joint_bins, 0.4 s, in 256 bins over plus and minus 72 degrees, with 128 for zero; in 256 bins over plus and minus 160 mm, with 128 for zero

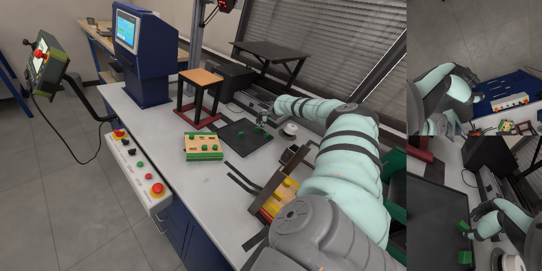R joints 34 103 -61 58 131 -32 12, 408 -777 47, 0 0 -100, 75 -66 0, 29, tips 13 18 104, 20 61 105, 5 60 105. L joints 30 135 -20 69 -64 126 -121, 400 479 420, 43 -81 -41, 20 -36 91, 21, tips 13 -23 104, 21 -56 105, 6 -56 105. Torso joints 175. Base. Head -43 32. Camera 170 -62 499, 49 -58 -65, -67 -73 15

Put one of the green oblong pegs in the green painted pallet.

127 126 128 127 128 130 127 50 128 135 128 128 122 128 129 122 128 128 128 128 128 128 128 128 65 128 128 128 128 128 128 128 128 128 128 128 128 128 128 128
